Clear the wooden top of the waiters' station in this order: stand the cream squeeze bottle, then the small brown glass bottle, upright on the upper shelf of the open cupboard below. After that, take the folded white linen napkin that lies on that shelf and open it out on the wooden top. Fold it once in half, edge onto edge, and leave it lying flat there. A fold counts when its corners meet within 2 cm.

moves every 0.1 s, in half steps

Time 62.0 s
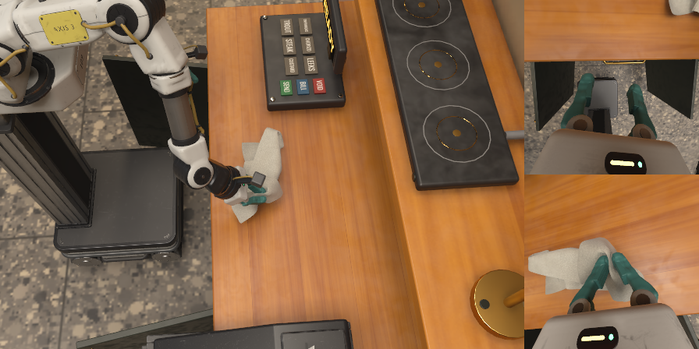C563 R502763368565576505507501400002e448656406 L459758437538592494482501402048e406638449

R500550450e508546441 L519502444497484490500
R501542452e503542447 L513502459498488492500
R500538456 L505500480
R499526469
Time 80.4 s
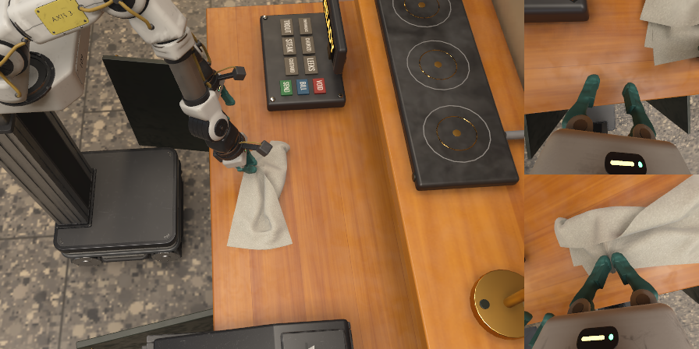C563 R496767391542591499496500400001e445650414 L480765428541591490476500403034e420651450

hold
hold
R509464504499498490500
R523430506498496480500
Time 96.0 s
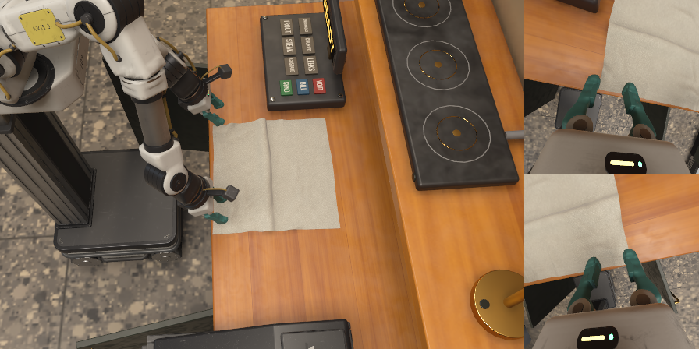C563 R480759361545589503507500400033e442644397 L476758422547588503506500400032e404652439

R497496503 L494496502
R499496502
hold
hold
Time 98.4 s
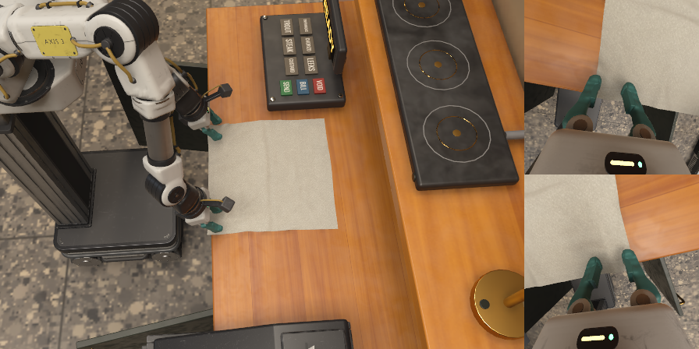C563 R476772360542591502505500400030e446655394 L474772420542591502505500400029e408663437

hold
hold
R501498502 L498498501
hold
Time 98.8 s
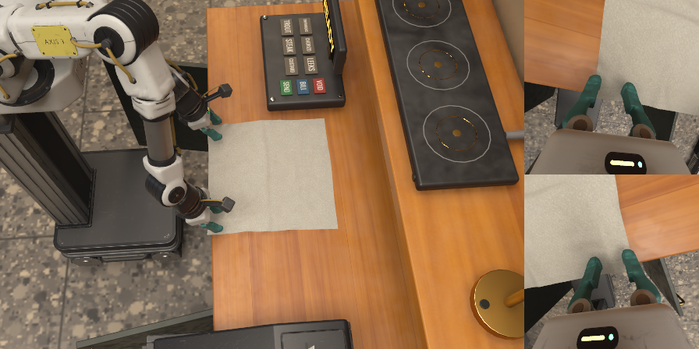C563 R477772360542591502505500400030e446655394 L474772420542591502505500400029e408663437

hold
hold
R498508501 L499510502
R496516501 L499518502
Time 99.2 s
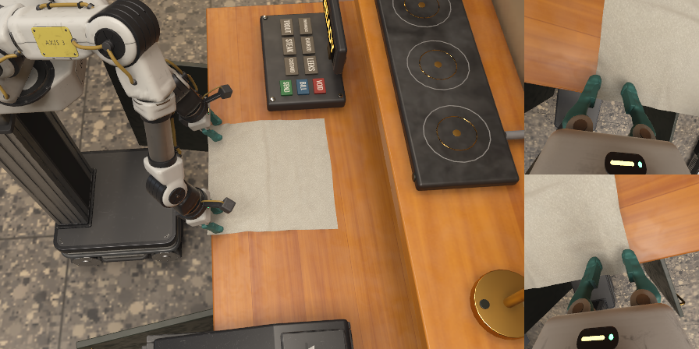C563 R477774360542591502505500400030e447656394 L474774420542591502505500400029e408664437

R497518503 L499518502
R499514502500500500492 L498514501500500500492
R498506507e505510509 L498508499
R497508511501500502490 L498508494500500500490
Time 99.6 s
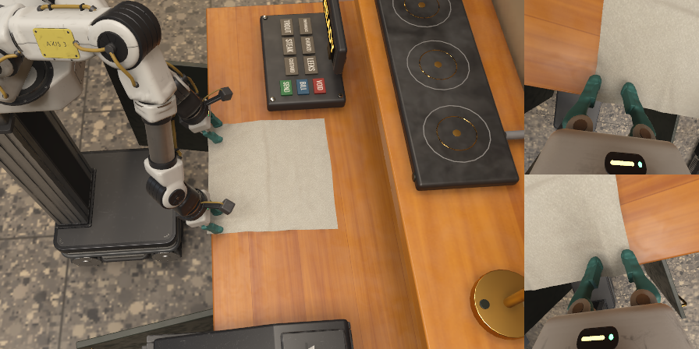C563 R476775361542591502505500400021e447658394 L474775420543590502505500400029e408666437

R500508513501500502490 L499508490
R499506511500500500490 L499508488501500502490e505506503
R498506515500500500491 L499508488500500500490
R498504515501500502495 L499506488500500500493
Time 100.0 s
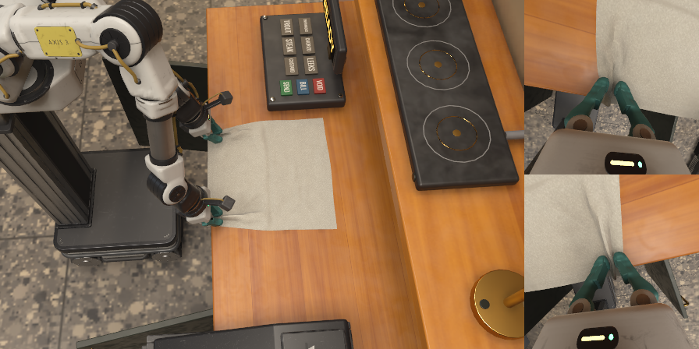C563 R476776363542591502505500400003e448658396 L474776417543590503505500400005e408667437

R498504513501500502500
R498504509500500500500 L499504498499500502495
L498504501498500501500
R497502503501500502500 L498502501
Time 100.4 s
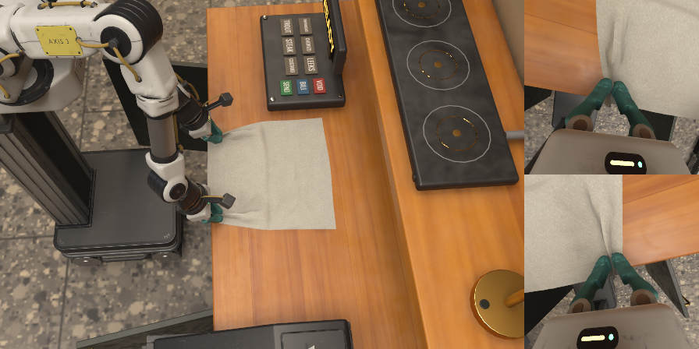C563 R476776364542591502505500400002e448658397 L474776416543590502505500400001e409667437

R499490502 L498492501499502498500
R499480502 L498480501
R499480502 L498480501
hold
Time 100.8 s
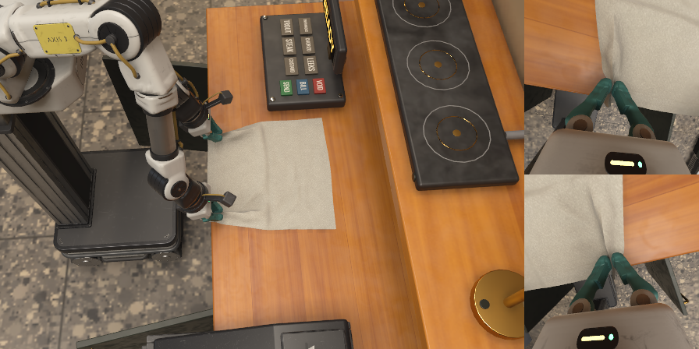C563 R476773364541591502505500400002e447655397 L474773416543590502505500400001e408665437

hold
hold
hold
hold
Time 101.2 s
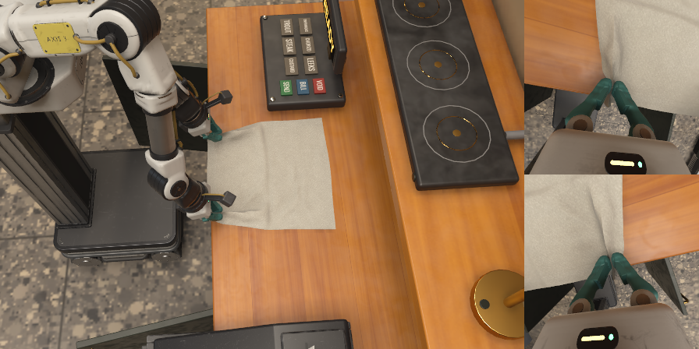C563 R476773364541591502505500400002e447655397 L474773416543590502505500400001e408665437

hold
hold
R506472500499500498500 L506474505501502498500
R515448500501498496500 L514448506501506498500
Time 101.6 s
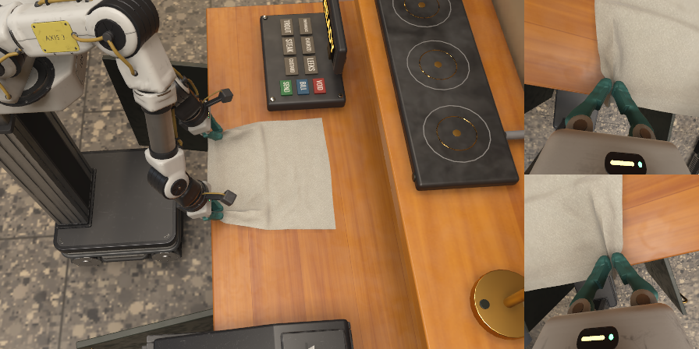C563 R478770364542591502505500400002e447654397 L475770416544590502503500400001e407664437

R519434501500498494500 L519434507499508498500
R517432501500498494500 L519430507499508498500
R515424502500498494500 L516424504501508496500
R513416500500498494500 L511418503500508494500
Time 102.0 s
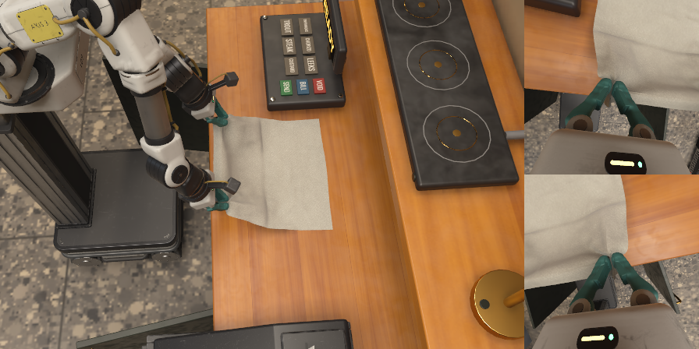C563 R481755364546589503506500400002e441643398 L479755417546589499497500400001e408653441

R509408502500500494500e460438514 L504410501500510494500
R507404502500500494500e453438516 L503402503500510494500
R506400505500500494500e448440515 L503400503500510494500
R505398503500500494500e444442514 L502400501500510494500
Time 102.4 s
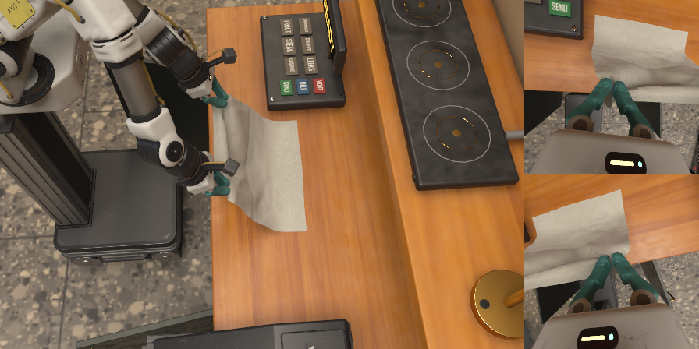C563 R483738364549587503507500400002e431629401 L480738417549587496491500400001e404639447

R507398502500500494500 L504400501498510494500
R506398500500500494500 L504400501498510494500
R507402502500500494500 L502402501500510494500
R505404503500500494500 L501404502500510494500
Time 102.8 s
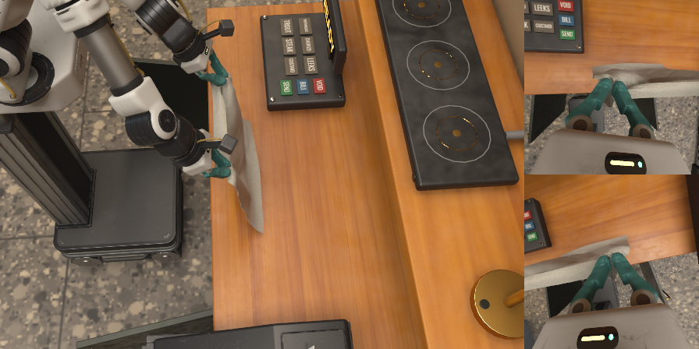C563 R484716364553584503506500400002e418618404 L481716417553585491483500402001e399628455

R501416502 L501418502
R501428502 L501428502
R501436502 L501436502
R502446501 L501446502
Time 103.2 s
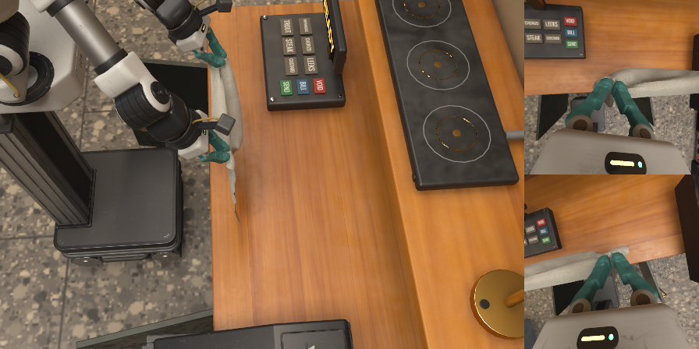C563 R485701364554584503506499400002e409613405 L481701417553584490481500402001e397622462

R513482502501500498500 L513484502501500496500
R526522505500500494500 L526524503500500494500
R537546504500500494500 L537548504498500492500
R542550502500500492500 L543550504498500492500
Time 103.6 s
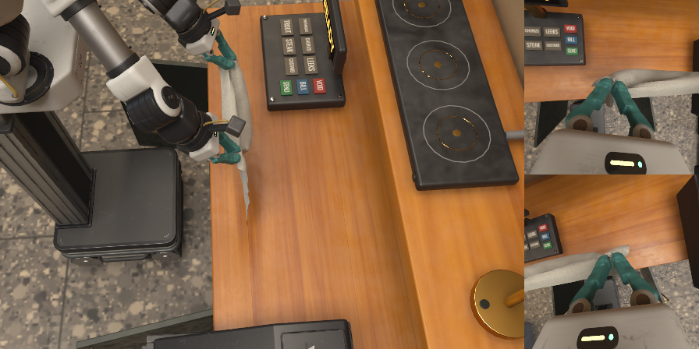C563 R491706364557582504506500400002e413615405 L487706417557582489481500402001e399624459

R549544504501500489500 L550544506497500490500
R554538507500500487500 L554538507497502490500
R559534508500500487500 L558536506497504488500
R564538506500500487500e557546496 L562540507497504488500
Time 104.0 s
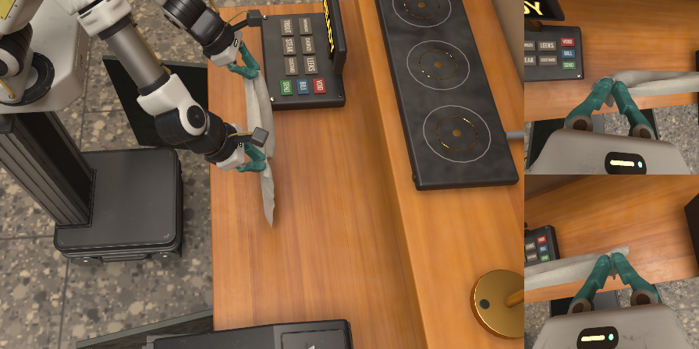C563 R501713365562578504507500400002e424622403 L498713418561578488480500402001e407631455

R566546506500500487500 L567548508497506488500
R564552506499500490500 L566554506497506488500
R564554506499500490500 L566556506497506488500
R564554506500500487500 L562556505495508489500
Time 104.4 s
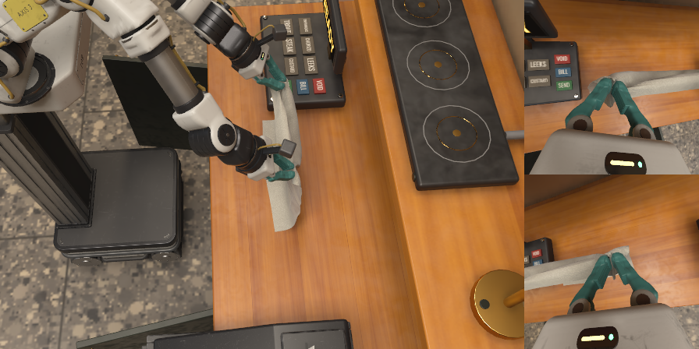C563 R517725366568573505507500400002e435633402 L514725418566573484476500403001e417643453

R564554506500500487500 L562556507495508489500
R562556507500500487500 L562556507497508488500
R563556509500502487500 L564558506497506488500
R564556506499502488500 L564556506497506488500
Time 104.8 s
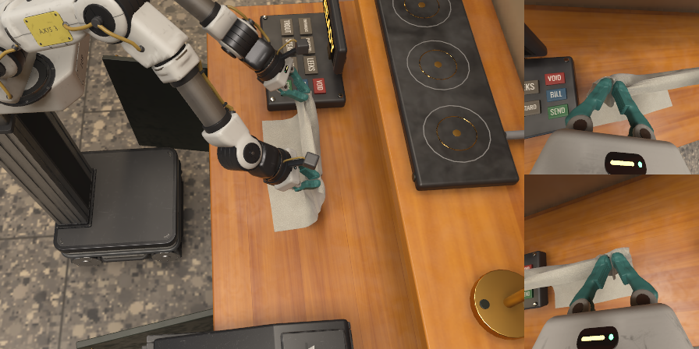C563 R531737367574567505507501400002e444647399 L527737419571568479471500404001e428657455

R564556506499500488500 L564558504497508488500
R556552505499500490500 L556554505495506491500
R516536504500502500500 L516540506498500501500
R473520502499502511500e504506507 L472522504503492510500
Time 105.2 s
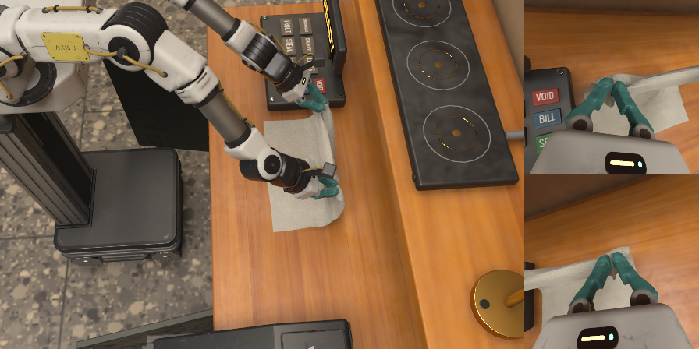C563 R539747368575566505507500400002e448661396 L535747420571566477470500405001e435675460

R448514499499500517500 L446512501504488515500
R443520498499500519500 L442520500505486517500
R449530498497500520500 L448530501504486520500
R454540499498500521500 L452540501504484522500
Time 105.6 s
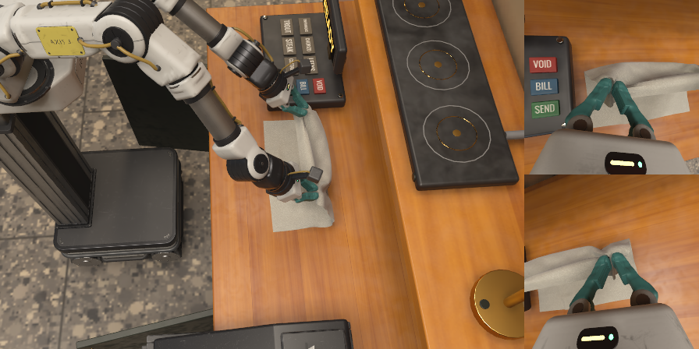C563 R528752367566575504507500400002e448658398 L525752419564575486479500402001e431671455

R454544499498500521500 L455544503504484522500
R452542499498500521500 L452542501504484522500
R449540498498500521500 L451540502502484522500
R452536499498500521500 L452538501504486520500
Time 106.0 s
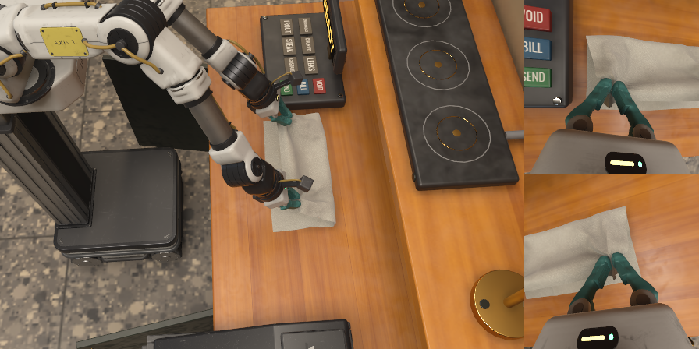C563 R519761366554584503507500400002e449660398 L516761419553585495491500400001e429674453

R469522501 L469522501501492512500
L486506502
R496500501501500502500
hold
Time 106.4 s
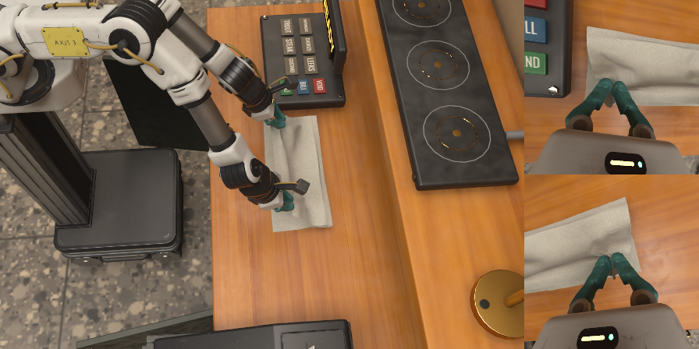C563 R516764366550587504507500400002e449661399 L513763419550587496493500400001e429675452

hold
hold
hold
hold
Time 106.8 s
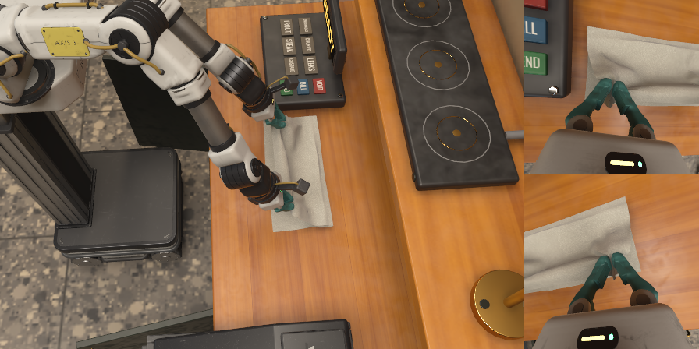C563 R516763366550587504507500400002e449661399 L513763419550587496493500400001e429675452

hold
hold
hold
hold
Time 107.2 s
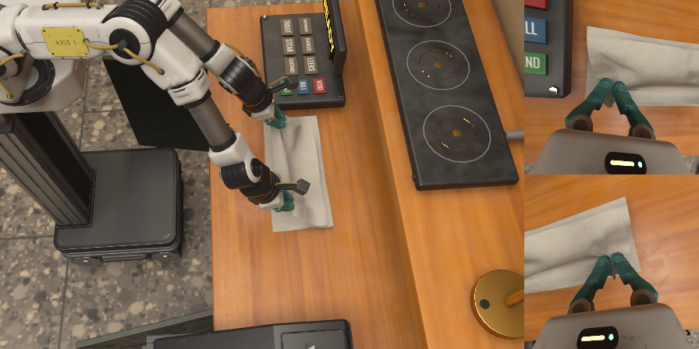C563 R516763366550587504507500400002e449661399 L513763419550587496493500400001e429675452

hold
hold
hold
hold
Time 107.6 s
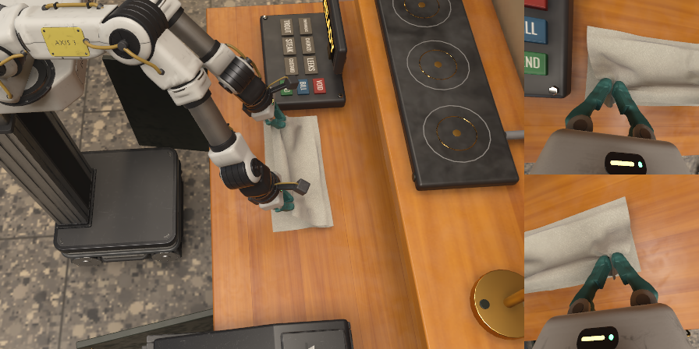C563 R516763366550587504507500400002e449661399 L513763419550587496493500400001e429675452

hold
hold
hold
hold
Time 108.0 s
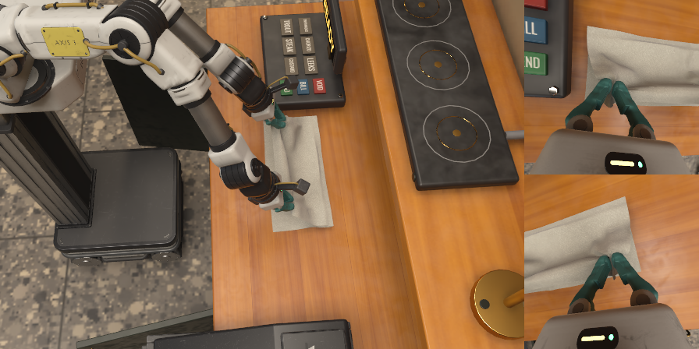C563 R516763366550587504507500400002e449661399 L513763419550586496493500400001e429675452

hold
hold
hold
hold
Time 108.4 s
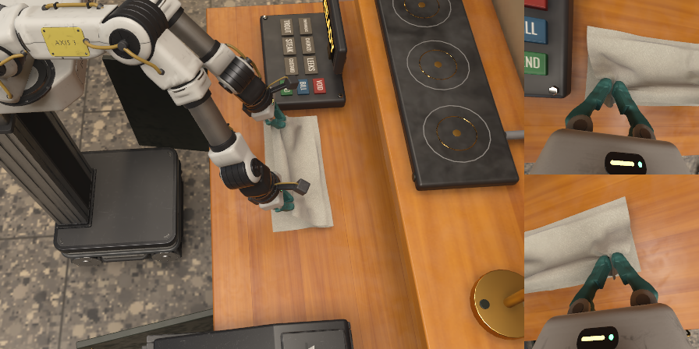C563 R516763366550587504507500400002e449661399 L513763419550587496493500400001e429675452

hold
hold
R518480503500500492500 L518480503499506490500
R538462503501500483500e498496501 L538464503496514480500
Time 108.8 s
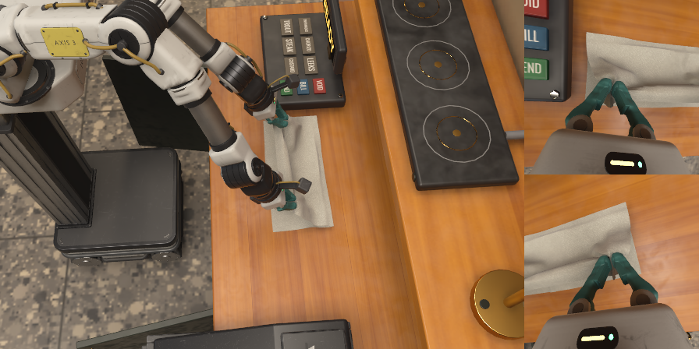C563 R519761366553585504507500400002e449660399 L516761419554584495490500400001e429675452

R547452505500500479500 L547454505495518476500
R548454507500500477500 L547452505495518474500
R547452505501500477500 L547452503495518474500
R547452505502500479500 L546454501495518474500
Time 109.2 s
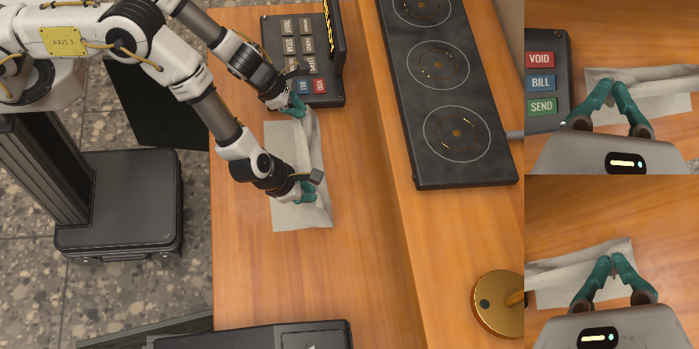C563 R529752367565576504507500400002e448659398 L526752419566574484477499403001e431672455

R545456505502500479500 L546456501495518474500
R545462505500502479500 L545462504495518474500
R539482505501502481500 L538482503496516478500
R535502504500500485500 L532504503496512485500
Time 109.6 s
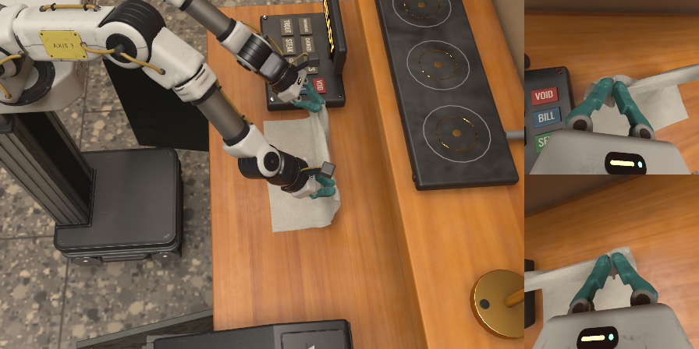C563 R539747368575567504506500400002e448660397 L535747419574562474466501406001e434673459

R530516504500500487500 L530516502494510487500
R524522503501500489500 L525520501495508489500
R499518502499500498500 L499518504500502500500
R473512500499500511500 L472514504503494512500
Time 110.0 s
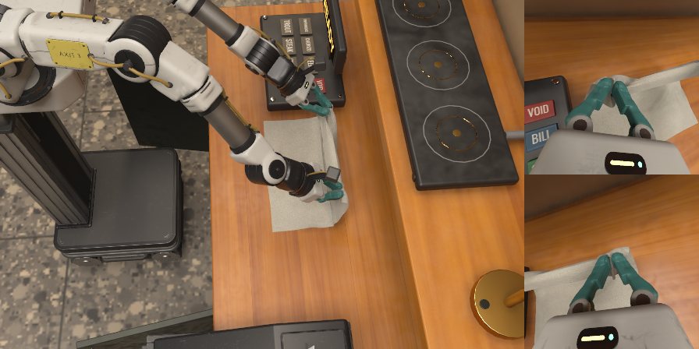C563 R542751368577564505506500400002e449667395 L539751420575560471463500407001e436683464

R456508500499500517500 L454508501504490515500
R452514499499500519500e499488511 L451514502507490517500
R454526499498500521500e501500512 L452524501508490521500
R456534500499500523500e503508512 L456536500507490523500
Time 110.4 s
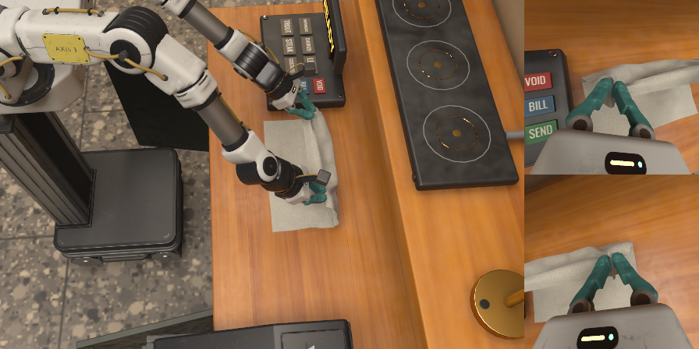C563 R533755367567574504506500400002e449664397 L529755419568570479470500405001e434677458

R456538500499500523500 L457540502507488523500
R456538500499500523500 L457540502506488521500
R454538499499500523500 L454538501506490521500
R454536499498500521500 L454536501506490521500
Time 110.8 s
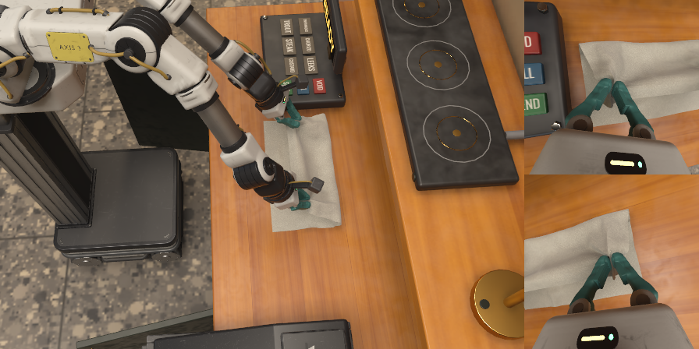C563 R524764367554584504506500400002e450665399 L521764419558580487477500403001e432679457

R470522498498500513500 L471520502504494513500
L487506504
R497498503
L497498503
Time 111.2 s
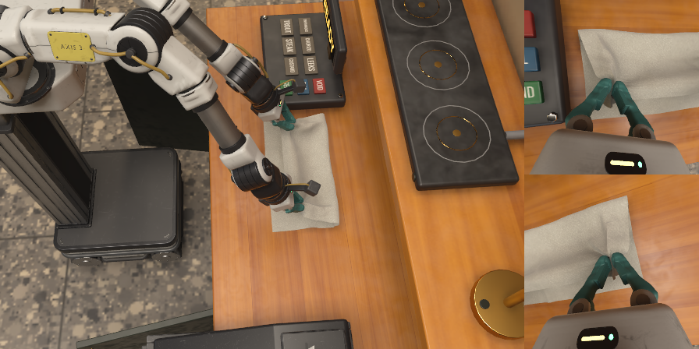C563 R522766367550586503507500400002e450667400 L519766419555583489479501402001e432680456

hold
hold
hold
hold
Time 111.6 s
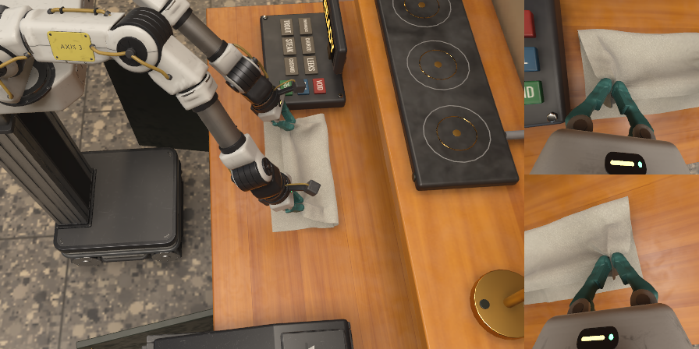C563 R522766367550586503507500400002e450667400 L519766419555583489479501402001e432680456

hold
hold
hold
hold
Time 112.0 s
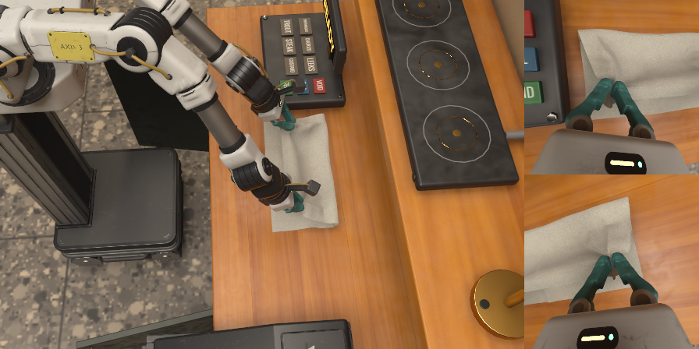C563 R522766367550586503507500400002e450667400 L519766419555583489479501402001e432680456

hold
hold
hold
hold
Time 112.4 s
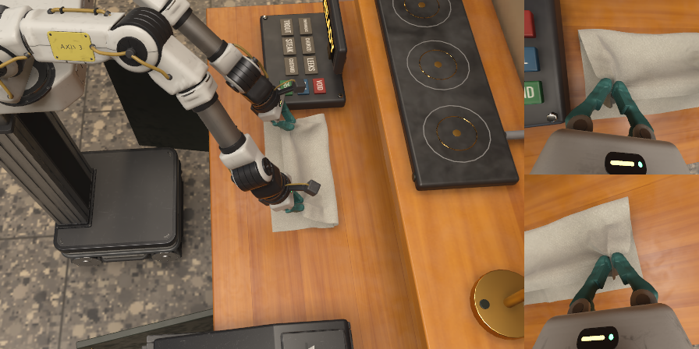C563 R522766367550586503507500400002e450667400 L519766419555583489479501402001e432680456

hold
hold
hold
hold
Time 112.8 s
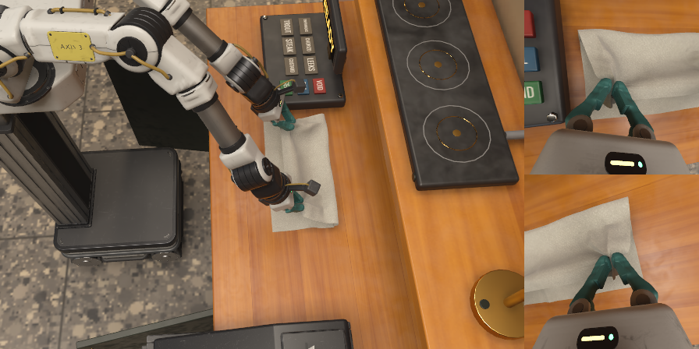C563 R522766367550586503507500400002e450667400 L519766419555583489479501402001e432680456

hold
hold
hold
hold
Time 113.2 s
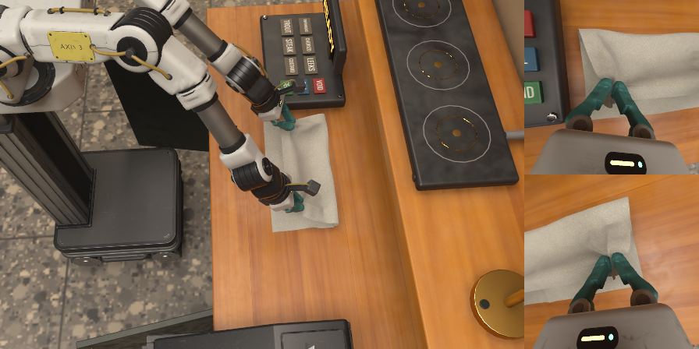C563 R522766367550586503507500400002e450667400 L519766419555583489479501402001e432680456

hold
hold
R484510501501500504500 L484510503499494504500
R471522500500500506500 L471522500500488506500
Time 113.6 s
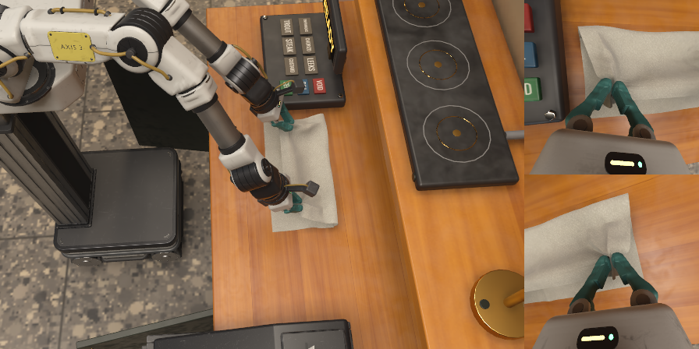C563 R520768367549587503506500400002e450667400 L517768419554584490482500402001e432680456

R465528500500500508500 L463526501500486508500
R467524501500500506500 L465524502500486506500
R473520502500500506500 L471520502500488506500
R480516502498500507500 L478516502502490506500
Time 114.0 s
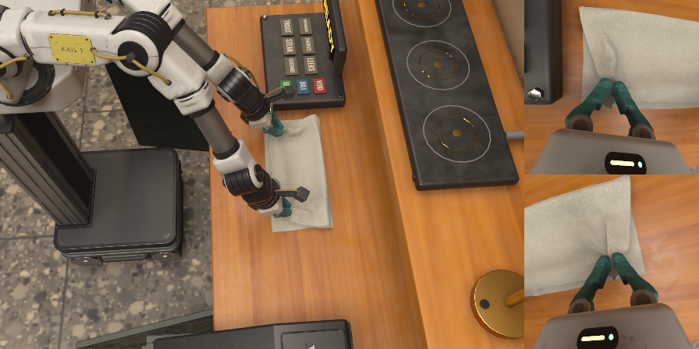C563 R515773366545589503506500400002e450668399 L511773419550586495491500400001e429682453

R484512501 L482512501502492506500
R485510500499500504511 L486510502501494504511
R490506495 L490504509
R495500491499500502522 L494500514499498498522
